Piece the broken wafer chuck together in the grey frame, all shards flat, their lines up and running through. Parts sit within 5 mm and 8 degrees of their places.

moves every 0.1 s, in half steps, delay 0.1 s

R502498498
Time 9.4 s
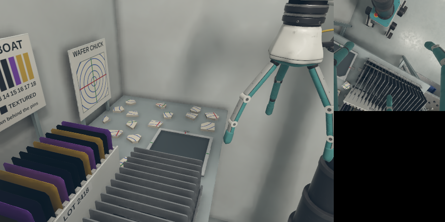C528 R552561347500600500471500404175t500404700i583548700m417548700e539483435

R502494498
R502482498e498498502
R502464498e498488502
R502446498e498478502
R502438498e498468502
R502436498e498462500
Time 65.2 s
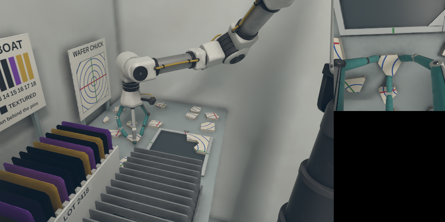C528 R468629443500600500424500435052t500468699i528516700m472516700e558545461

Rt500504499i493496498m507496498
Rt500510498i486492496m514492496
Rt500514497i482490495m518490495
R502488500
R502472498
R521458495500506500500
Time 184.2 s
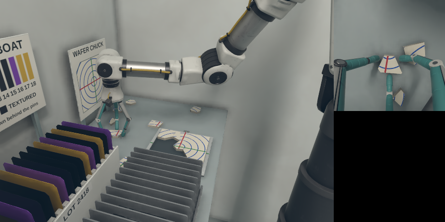C528 R449629450500600499410500544051t500468700i528516699m473516699e540556437

hold
R502496500
hold
Rt500503500i498499500m502499500
Rt500505500i496498500m504497500
Rt500505500i496498500
Rt500505500i496498500m504498500
Rt500505500i496498500m504498500
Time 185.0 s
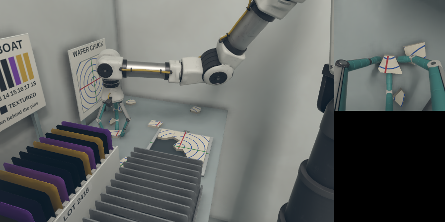C528 R449629450500600499410500544042t500473700i524514699m476514699e541556437

Rt500505500i496498500m504498500
Rt500502499i497498499m502498499
Rt500507497i491494497m509494497
Rt500512496i484491495m515491495
Rt500514496i483490494m517490494
R502494498
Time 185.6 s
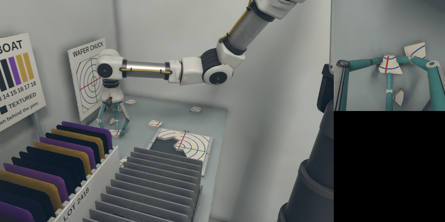C528 R449629450500600499410500544036t500476699i522513699m478513699e541556437

R502480498
R505464495500492500500
R524452486500462500500m517491495
R545450475500430500500
R567462463502402500500
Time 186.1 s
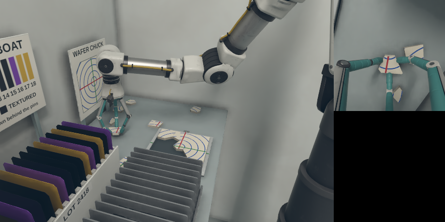C528 R450624449500600500406500535036t500477699i521513699m479513699e542555438

R580476455500388500500
R585488450500382500500
R587494447500380498500
R589496447500380498500
R589498447500380498500
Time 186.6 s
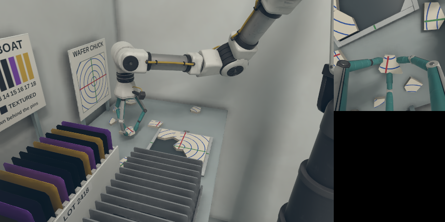C528 R465620441499600501408499460036t500477699i522513699m479513699e556553451

R591498447500380498500
R589498447498378498500
R589498447498378498500
R589498447498378498500
R591498447500380498500e524434561
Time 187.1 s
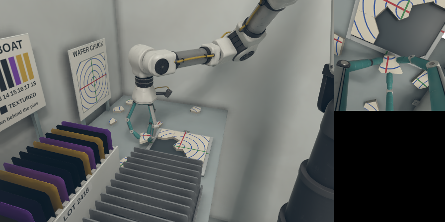C528 R482620431499600500468500405036t500477699i522513699m479513699e566543465

R591496447500380498500e517434556
R589498447500380498500e510434551
R585500450498384498500e501436546
R578504455498394498500e498444537
R565508461498410500500
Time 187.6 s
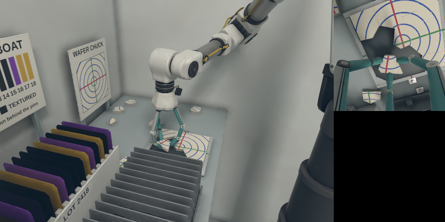C528 R499621421500600500547500412036t500477699i522513699m479513699e569531476

R546514472500432500500
R526516484500454500500
R513514492500474500500
hold
hold
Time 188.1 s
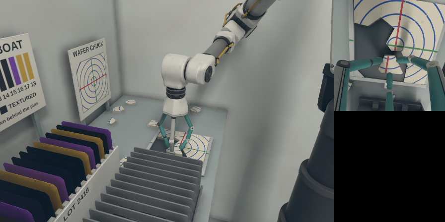C528 R506624416500600500578500437036t500477699i522513699m479513699e568526479

hold
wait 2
Rt500512497i483489494
R500498498
hold
hold
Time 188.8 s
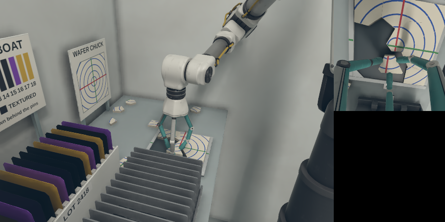C528 R506624417500600500578500438036t500476699i522512699m479513699e568526479

hold
R501502496
R501508496
R501516496
R501520496
R501518496
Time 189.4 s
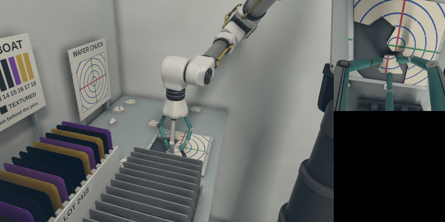C528 R506625416500600500578500438036t500476699i522512699m479513699e568527478

R502514498
hold
hold
hold
hold
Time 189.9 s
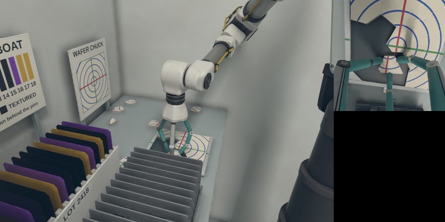C528 R506628416500600500578500438036t500476699i522512699m479513699e569529477

hold
Rt500506499i491495498m508495498
Rt500501500i500500501m500500501
Rt500499500i501500500m499501500
Rt500499500i501501500m499501500
Rt500498499i502501499m499501499
Rt500497500m498501500
Rt500498500
Rt500498500
R500498498503500493500t500498500i501501500m499500500
R499496496507496483500m499500500
R497492496514494471500t500499501i501501501
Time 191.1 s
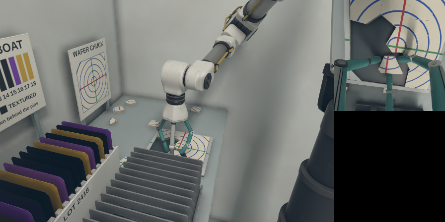C528 R506628416500600500578500438045t500471699i525514699m475515699e568529477

R497490494517492465500
R499490496515492467500m499501500
R504492497
R510494500
R519496505
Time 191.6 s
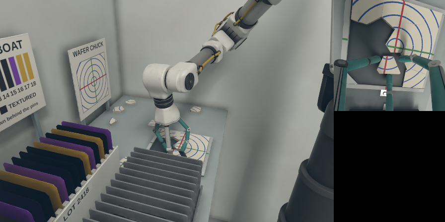C528 R507627416519598509580490441047t500470700i526515700m474515699e558535471

R524498508
R526498508
R521498505
R516498501
R510498500
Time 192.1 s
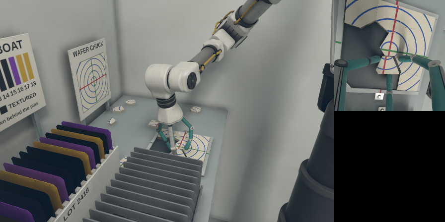C528 R511627418521597510580489441048t500470700i526515700m474515699e559533472

hold
hold
hold
R500484498502510502500t500495500i505502500m495503501
R494472501505524503500t500492500i507504500m493504501e507496505
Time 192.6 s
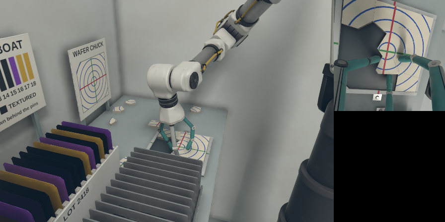C528 R512627418521597510580489441048t500470700i526515700m474515699e560533473

R488464512509554509500m494503500e517496507
R480464528514582512500e528498508
R479472544517606516500e540500508
R476482552519618515500e547506503
R477490558519622515500e552514496
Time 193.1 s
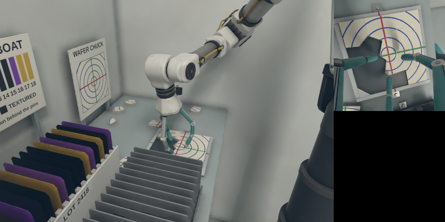C528 R508621423518598508545499411063t500462700i533519700m467519700e563533474

R475494561519624515500e553524487
R476496563519624515500e553530479
R476496565517624516500e552538471
R478498562517626516500
R478498562514626514500
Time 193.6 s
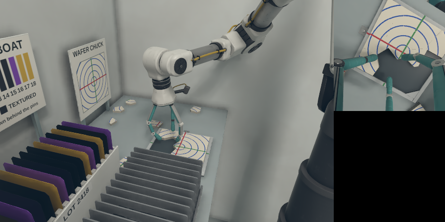C528 R503621435514599505462510408063t500462700i533519700m467519700e574537471

R478498562514626514500
R478498562512626512500
R478498562512626512500
R478498562510626513500
R478498562508626511500
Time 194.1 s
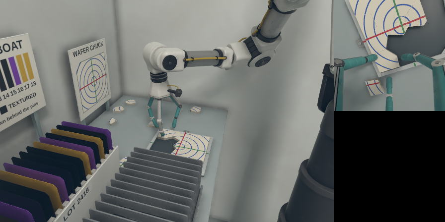C528 R497621447509600503405510471063t500462700i533519700m467519700e581547461

R478498562508626511500
R475498561506626509500
R475498561506626509500
R477498560506626509500
R479500560503624508500
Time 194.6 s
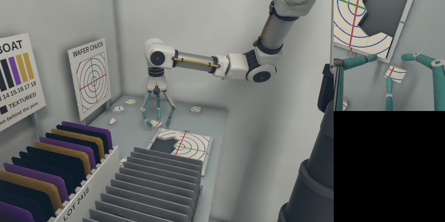C528 R492621460504600501416503555063t500462700i533519700m467519700e580557448

R482504554501612508500
R483508545501598506500
R490512528501574504500
R494514515500552502500
R499510504502530502500
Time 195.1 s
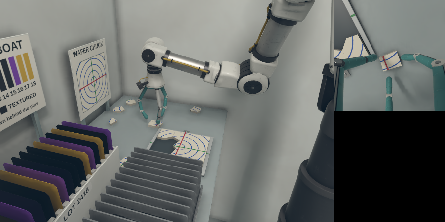C528 R488622469500600499471501596063t500462700i533519700m467519700e572564436

hold
hold
hold
hold
R504504499
R504510499
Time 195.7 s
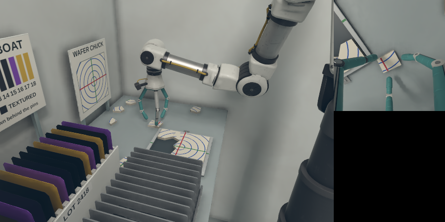C528 R487624470500600500480500598063t500462700i533519700m467519700e571565433

R504520497
R504526497
R504524497
R504518497
hold
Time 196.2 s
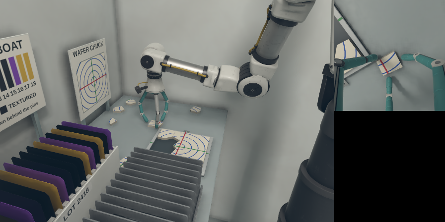C528 R488628470500600500480500598063t500462700i533519700m467519700e571565433

hold
hold
R502498500
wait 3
Rt500503500i497498500m503499500
Rt500505500i495497500m504498500
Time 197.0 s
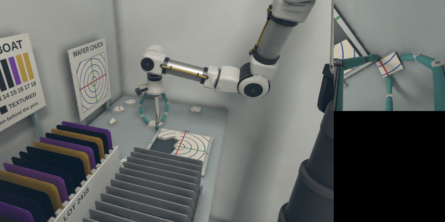C528 R488629470500600500480500598063t500462700i533519700m467519700e572565432

Rt500505500m504498500
Rt500505500i495497500m504497500
Rt500505500i495497500m504497500
Rt500506500i495497500m504497500
Rt500501500i499499500m501500500
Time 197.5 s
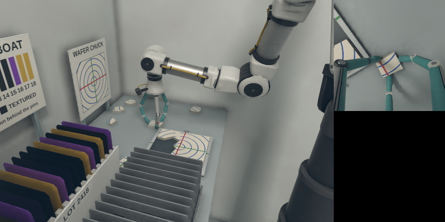C528 R488629470500600500480500598048t500470700i526515700m473516700e572565432

Rt500506498i492495498m508496498
Rt500511497i486492496m514492496
Rt500515496i481489494m519489494
R502494498500498500500t500513496i482490494
R502482498m518489495
R503466493500490500500m517488495
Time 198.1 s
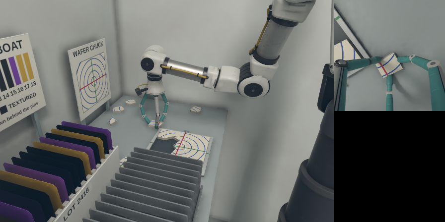C528 R488629470500600500480500598044t500472699i524514699m474516699e572565432

R507454479500464500500
R514450459498432500500
R518460438498404500500
R522472423498390500500
R523486415500384498500
